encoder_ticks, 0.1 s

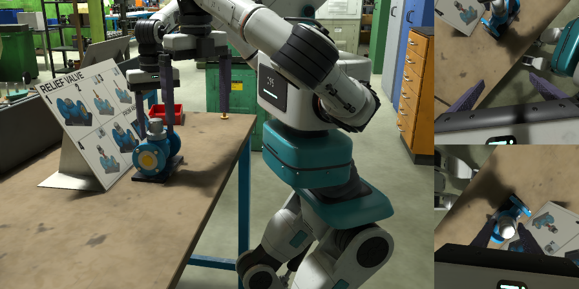R joints 137 9 -127 86 -39 74 136, 453 -43 114, 0 0 -100, 99 13 0, 64. L joints 124 39 -85 100 122 -110 -1, 380 169 219, 0 0 -100, -93 -36 0, 128. Torso joints 256. Base. Camera 549 1021 463, -22 -91 -35, -97 25 -2
3609,2149,601,3028,1601,2889,3600,64,3460,2491,1081,3182,3439,796,2034,128,256,0,0,2048

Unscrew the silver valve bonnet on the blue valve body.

3615,2144,591,3027,1612,2884,3650,24,3460,2491,1081,3182,3439,796,2034,128,256,0,0,2048
